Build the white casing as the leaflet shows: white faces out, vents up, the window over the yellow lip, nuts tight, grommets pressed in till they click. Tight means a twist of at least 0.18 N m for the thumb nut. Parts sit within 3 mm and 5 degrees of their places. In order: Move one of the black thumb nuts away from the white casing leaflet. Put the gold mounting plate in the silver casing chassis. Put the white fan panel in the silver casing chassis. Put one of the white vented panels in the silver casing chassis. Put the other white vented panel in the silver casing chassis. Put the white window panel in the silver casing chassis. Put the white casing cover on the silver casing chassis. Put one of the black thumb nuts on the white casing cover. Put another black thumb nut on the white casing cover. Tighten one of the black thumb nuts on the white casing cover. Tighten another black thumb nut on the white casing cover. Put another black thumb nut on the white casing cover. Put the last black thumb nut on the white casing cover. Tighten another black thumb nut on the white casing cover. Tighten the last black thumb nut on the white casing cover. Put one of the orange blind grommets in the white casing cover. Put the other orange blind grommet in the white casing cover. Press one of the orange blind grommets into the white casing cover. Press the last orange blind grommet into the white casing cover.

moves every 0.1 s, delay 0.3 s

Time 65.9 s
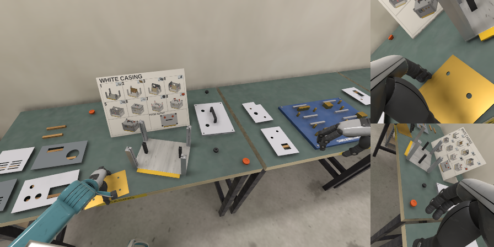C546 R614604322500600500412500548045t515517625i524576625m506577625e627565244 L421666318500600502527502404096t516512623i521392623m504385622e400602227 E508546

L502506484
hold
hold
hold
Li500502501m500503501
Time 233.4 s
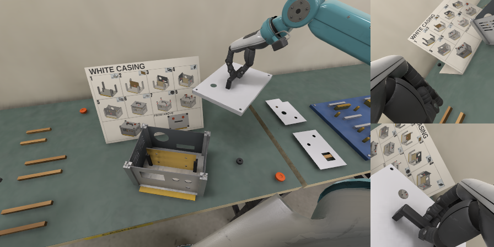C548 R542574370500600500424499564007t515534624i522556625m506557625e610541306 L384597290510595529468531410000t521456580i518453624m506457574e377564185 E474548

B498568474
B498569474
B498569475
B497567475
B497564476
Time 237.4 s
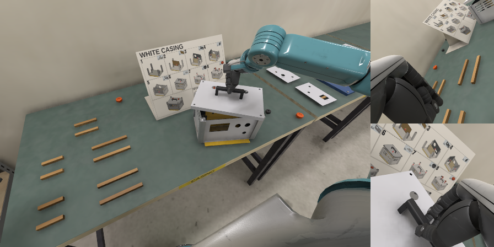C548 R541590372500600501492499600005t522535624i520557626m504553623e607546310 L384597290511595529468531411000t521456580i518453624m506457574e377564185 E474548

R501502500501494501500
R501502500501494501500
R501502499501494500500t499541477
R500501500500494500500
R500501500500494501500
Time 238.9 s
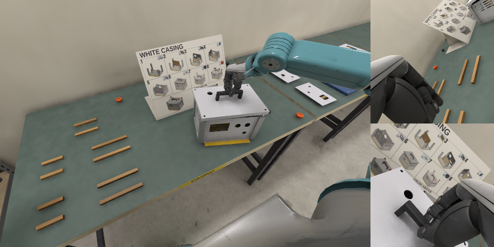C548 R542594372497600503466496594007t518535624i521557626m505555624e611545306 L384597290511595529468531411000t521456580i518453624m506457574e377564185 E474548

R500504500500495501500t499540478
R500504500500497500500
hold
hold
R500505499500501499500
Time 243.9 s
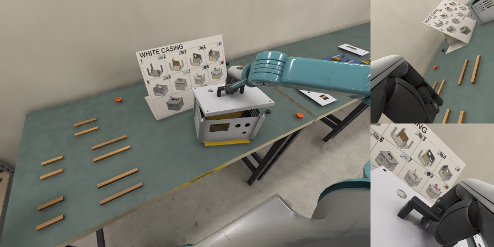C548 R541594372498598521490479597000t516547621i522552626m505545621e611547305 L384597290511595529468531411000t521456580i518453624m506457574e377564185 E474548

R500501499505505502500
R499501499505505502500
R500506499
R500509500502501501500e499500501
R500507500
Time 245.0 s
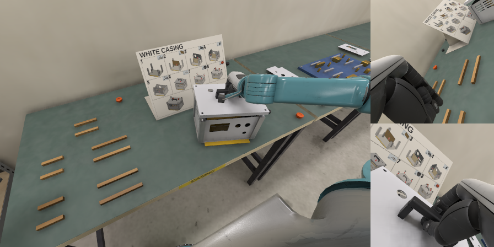C548 R541597372496594534502466594000t516547621i522552626m505545621e610549306 L384597290511595529468531411000t521456580i518453624m506457574e377564185 E474548

R500509500
R500506499t506532479i496471484
hold
hold
hold
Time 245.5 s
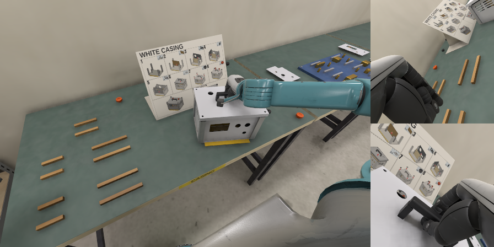C548 R541601372499594534501466594000t516547621i522552626m505545621e609550307 L384597290511595529468531411000t521456580i518453624m506457574e377564185 E474548

R500501500
R500504500501500501500
R500506500
R500506500
R499506500
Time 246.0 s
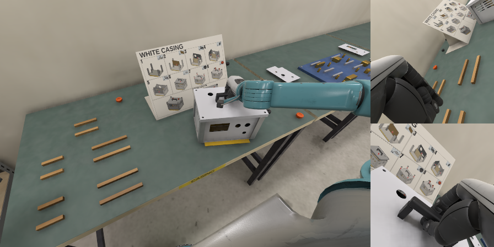C548 R541602372499594534501466594000t516547621i522552626m505545621e609551307 L384597290511595529468531411000t521456580i518453624m506457574e377564185 E474548

R500506500
R500503500
hold
R500500499
hold
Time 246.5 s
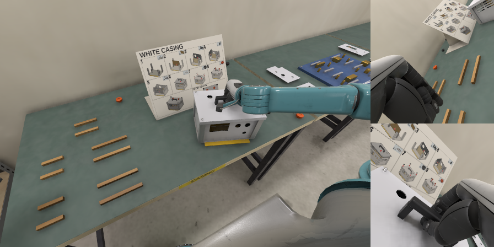C548 R541605373498594535502465594000t516547621i522552626m505545620e609552307 L384597290511595529468531411000t521456580i518453624m506457574e377564185 E474548

R500501500t505525486i497478489m500494496
R500501500t502509496i499492497m500498499
Rt500499500i500501500m501500500
Rt500498500m501501500
Rt500498500i500501499m500502500
Rt499497500i500501499m500503500
Rt499492501i500506499m501509501
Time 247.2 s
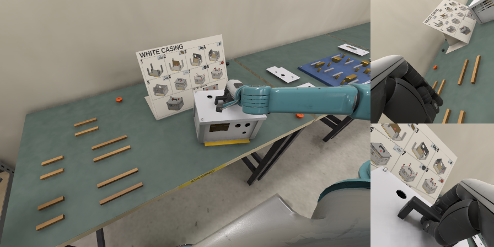C548 R541605373498594535502465594000t516547620i523554626m505545621e609552307 L384597290511595529468531411000t521456580i518453624m506457574e377564185 E474548

Rt499483504i499511500m500515503
Rt498476505i500515500m500519504
Rt498470504i499514500m499520503
Rt498468503i499509500m499514502
Rt498467502m499509501
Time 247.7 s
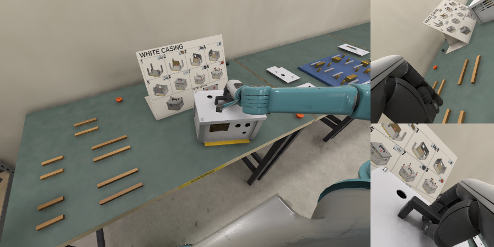C548 R541605373498594535502465594000t517543620i522561625m506554621e609552307 L384597290511595529468531411000t521456580i518453624m506457574e377564185 E474548

Rt498468502
Rt498468501
Rt498469501
Rt497470500
R501511497t498472500
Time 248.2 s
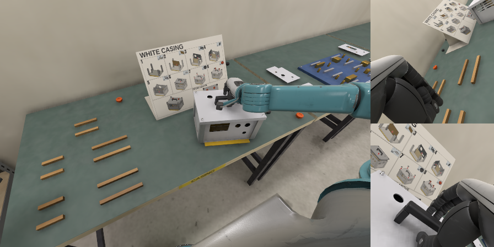C548 R541603373497593536502464593035t516525622i521575625m504575625e609552307 L384597290511595529468531411000t521456580i518453624m506457574e377564185 E474548

R501511497t497472500
R501511496
hold
R501512496t497477498
R501512497t497478498
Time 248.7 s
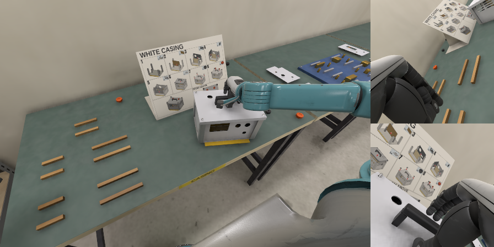C548 R541602374497593536502464593043t516517623i521575625m504575625e609551307 L384597290511595529468531411000t521456580i518453624m506457574e377564185 E474548

R501511497t497479498
Rt497481499
R501510498t497483499
R501509498t497485499
Rt497487499
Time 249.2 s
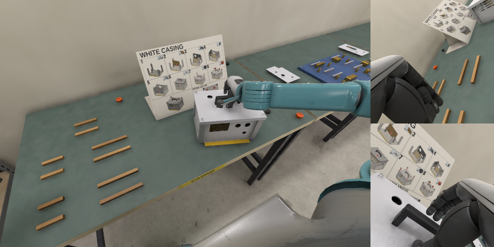C548 R541602373497594535502465594046t516514623i521575625m504575625e609551307 L384597290511595529468531411000t521456580i518453624m506457574e377564185 E474548

R501508498t498489499
Rt498491499
R501507498
Rt497491500
hold
Rt497491500
Rt497492500
Rt497493501
hold
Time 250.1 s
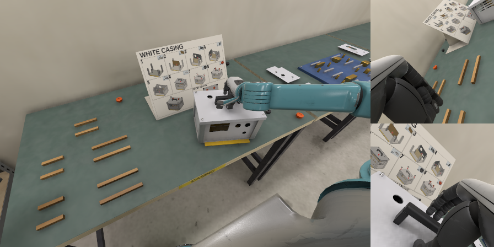C548 R541602373497594535502465594045t516515621i521575625m504575625e609551307 L384597290511595529468531411000t521456580i518453624m506457574e377564185 E474548

Rt497494501
Rt497494501
Rt497495501
hold
Rt498496501
Rt498496501
Rt498497501 Li499499500
Lt500500509i499489503m500500505
Rt497497501 Lt498510531i500469505m499497523
Rt497496502 Lt496535543i503455503m499474543
Lt495553531i504458498m500450542
Lt497542514i505471496m501442526
Lt499525500i505483496m501464507
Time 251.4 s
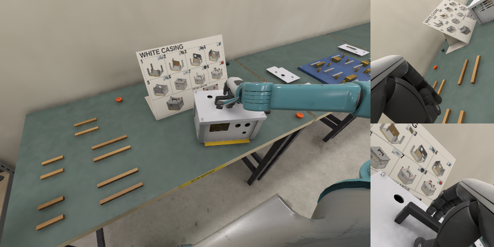C548 R541602373497594535502465594042t515518622i521575625m504575625e609551307 L384597290511595529468531411000t520457592i517441627m506457582e377564185 E474548

Rt497495501 Lt500510498m501482500
hold
Rt497495502
R502506501
R502500499t497494501 Lm500499500
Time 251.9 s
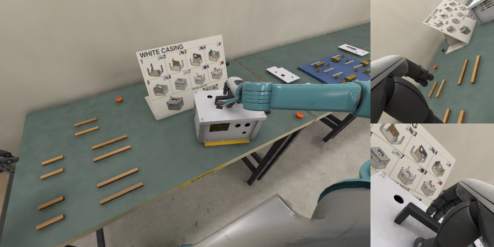C548 R541602373497594535502465594041t515519623i521575625m504575625e609551307 L384597290511595529468531411096t516510624i524396625m506397625e377564185 E474548

R503490495t497494501
R502476493t498494500
R500463493t501501500
R490462492500496500500t502504500 L501494500
R476466489500491500500 L502485501t500495501i500501500m500502500
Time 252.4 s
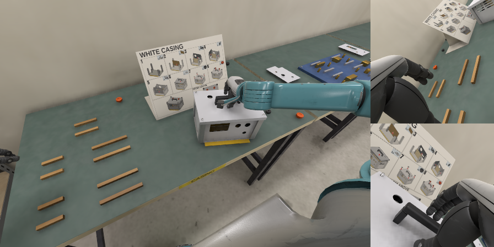C548 R541600371498594534502466594045t513515625i521575625m504575625e610550306 L384597290511595529468531411096t516512623i524394624m506394625e377564185 E474548

R463477487500486499500 L503477502t500489501i500507501m500507500
R456488485500483499500 L504473502t499485501i500512501m500513500
R452495484500482499500e481507518 L504471502t499487500i500514500m500513500
R452497484500481500500 L504471502t500488500i500512500m500513500
R452497484501481500500 L505471502t500487500i500512500m500512500
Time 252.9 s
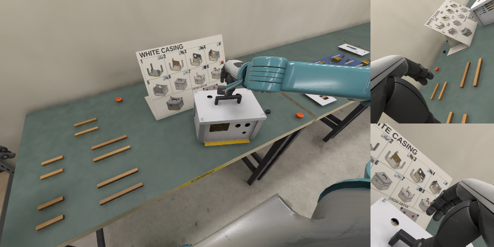C548 R532583366494594534490465593043t514517625i521575625m504575625e609547308 L385592290510595529468531411095t516507624i524397625m506396625e376562185 E474548

R452498484501481500500 L505471502t500488500i500513500m500512500
R452498484500482500500 L504470502t500494500i500511500m500511500
R452498484500482500500 L504471502t500497500i500505500m500505500
R454497484500482500500e472504515 L505472502t500498500i500503500m500504500
R456497485500483500500e473502514 L505474502t500497500m500501500
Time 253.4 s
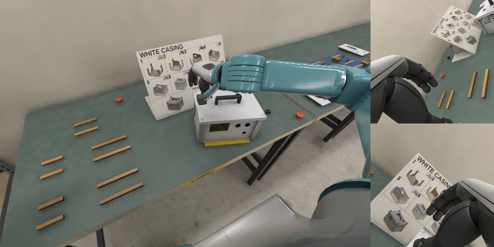C548 R507581357484594531459465584043t514517625i521575625m504575625e598552317 L387576291510595529468531410053t515486624i524418625m506417625e374558188 E474548

R465498488500486500500 L503478502t500501500i500501500
R475499492500490500500 L502485501t500499500i500501500m500501500
R486499496500494500500 L502491501i499500500
Li499500500
Li500499500
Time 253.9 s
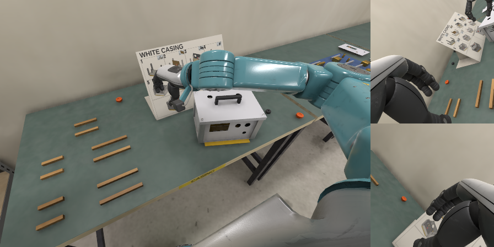C548 R483580349476594525436465568043t514517625i521575625m504575625e583555325 L389562292510595529468531410043t515482624i524425625m506424625e373556194 E474548

Li501500500
R500500500
hold
B501499499
B504498493
B509495482
B516492470
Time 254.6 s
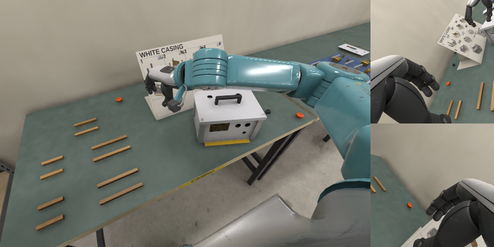C548 R479580348475594524432465565043t514517625i521575625m504575625e581555326 L390560293511595529468531411042t515482624i524425625m506425625e373556196 E474548

B522489459
B526486449
B530483441
B534481434
B537480429
